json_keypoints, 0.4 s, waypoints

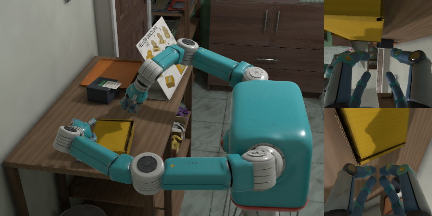R 547 -140 122, 49 -15 -86, 53 -73 43, 13, tips 0 -15 120, 13 0 119, 0 12 119, -13 0 119. L 652 51 134, 5 -91 -42, 65 35 -68, 53, tips 0 37 123, 28 0 124, 0 -29 124, -30 0 124. Base. Camera 158 1238 953, 15 -85 -51, -99 -17 -2
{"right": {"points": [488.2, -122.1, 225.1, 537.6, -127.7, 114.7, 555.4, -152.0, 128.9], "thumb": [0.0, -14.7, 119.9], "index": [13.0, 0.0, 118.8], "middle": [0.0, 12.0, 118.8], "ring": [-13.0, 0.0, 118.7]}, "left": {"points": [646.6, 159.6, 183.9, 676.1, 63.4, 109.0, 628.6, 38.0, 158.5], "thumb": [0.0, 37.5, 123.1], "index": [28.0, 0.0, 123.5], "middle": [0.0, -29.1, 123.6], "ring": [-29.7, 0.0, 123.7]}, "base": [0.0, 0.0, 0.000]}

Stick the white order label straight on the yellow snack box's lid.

{"right": {"points": [471.4, -193.7, 186.1, 559.6, -210.4, 102.6, 569.6, -246.7, 135.4], "thumb": [0.0, -22.1, 123.2], "index": [21.8, 0.0, 123.0], "middle": [0.0, 21.9, 123.0], "ring": [-21.8, 0.0, 123.0]}, "left": {"points": [636.5, 150.6, 195.0, 659.1, 51.8, 127.7, 622.1, 42.6, 140.9], "thumb": [0.0, 17.5, 123.1], "index": [14.3, 0.0, 123.5], "middle": [0.0, -15.4, 123.6], "ring": [-16.1, 0.0, 123.7]}}
